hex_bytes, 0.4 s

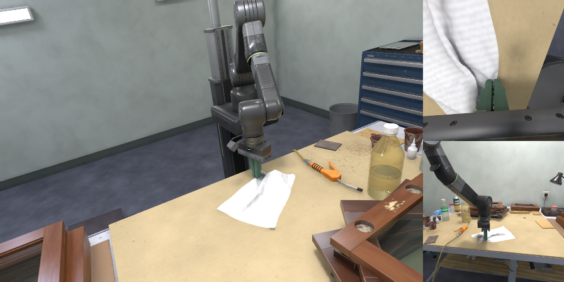R 75 530 817, 0 100 0, -65 0 76, 2. Camera 1356, -7 42 90, 99 15 0

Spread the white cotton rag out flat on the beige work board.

8007FB7E0800800800C43
